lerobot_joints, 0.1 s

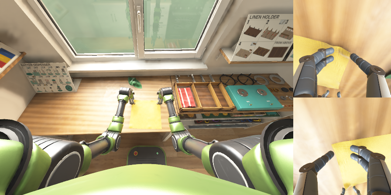R joints -9 10 87 -1 -61 -163, 579 -120 815, -7 16 -98, -99 7 8, 40, tips 0 -29 146, 12 28 146, -12 28 147. L joints -8 10 86 0 -61 -164, 582 131 811, -7 -16 -98, 99 8 -9, 40, tips 0 29 145, 12 -28 146, -12 -28 147. Torso joints 654. Base. Head 0 58. Camera 102 0 1645, 53 0 -85, 0 -100 0
{"right_j1.pos": -9.0, "right_j2.pos": 10.3, "right_j3.pos": 87.3, "right_j4.pos": -0.9, "right_j5.pos": -61.4, "right_j6.pos": -163.3, "right_grip.pos": 32, "right_thumb_x.pos": 0.0, "right_thumb_y.pos": -29.2, "right_thumb_z.pos": 145.5, "right_index_x.pos": 11.5, "right_index_y.pos": 28.2, "right_index_z.pos": 146.5, "right_middle_x.pos": -11.5, "right_middle_y.pos": 28.0, "right_middle_z.pos": 146.6, "left_j1.pos": -7.6, "left_j2.pos": 10.5, "left_j3.pos": 86.4, "left_j4.pos": -0.4, "left_j5.pos": -60.8, "left_j6.pos": -164.1, "left_grip.pos": 32, "left_thumb_x.pos": 0.0, "left_thumb_y.pos": 29.3, "left_thumb_z.pos": 145.4, "left_index_x.pos": 11.5, "left_index_y.pos": -28.1, "left_index_z.pos": 146.4, "left_middle_x.pos": -11.5, "left_middle_y.pos": -28.3, "left_middle_z.pos": 146.7, "t1.pos": 654.0, "forward.pos": 0.0, "left.pos": 0.0, "turn_left.pos": 0.0, "pan.pos": -0.1, "tilt.pos": 58.0}

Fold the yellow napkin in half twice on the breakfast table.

{"right_j1.pos": -9.1, "right_j2.pos": 10.9, "right_j3.pos": 88.1, "right_j4.pos": -1.0, "right_j5.pos": -62.3, "right_j6.pos": -163.3, "right_grip.pos": 32, "right_thumb_x.pos": 0.0, "right_thumb_y.pos": -29.6, "right_thumb_z.pos": 145.0, "right_index_x.pos": 11.5, "right_index_y.pos": 28.1, "right_index_z.pos": 146.5, "right_middle_x.pos": -11.5, "right_middle_y.pos": 28.9, "right_middle_z.pos": 146.6, "left_j1.pos": -7.2, "left_j2.pos": 12.1, "left_j3.pos": 85.0, "left_j4.pos": -0.1, "left_j5.pos": -61.0, "left_j6.pos": -164.5, "left_grip.pos": 32, "left_thumb_x.pos": 0.0, "left_thumb_y.pos": 29.5, "left_thumb_z.pos": 146.0, "left_index_x.pos": 11.5, "left_index_y.pos": -28.3, "left_index_z.pos": 147.1, "left_middle_x.pos": -11.5, "left_middle_y.pos": -28.4, "left_middle_z.pos": 146.8, "t1.pos": 654.0, "forward.pos": 0.1, "left.pos": 0.0, "turn_left.pos": 0.0, "pan.pos": -0.1, "tilt.pos": 58.0}
